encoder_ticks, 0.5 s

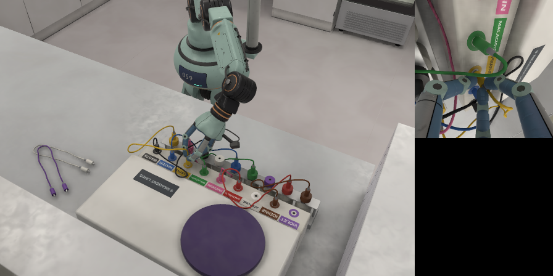R joints -40 57 42 -45 67 84, 659 352 153, 55 -33 -77, 67 -38 64, 10, tips 0 -20 146, 10 4 145, -9 3 144. Torso joints 298. Base. Camera 1342 798 1027, -62 -35 -70, -50 87 1
1597,2692,2530,1535,2814,3000,10,0,-20,146,10,4,145,-9,3,144,298,0,0,2048

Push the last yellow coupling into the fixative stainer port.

1599,2698,2526,1536,2812,3000,0,0,-20,146,0,1,140,-1,2,141,298,0,0,2048
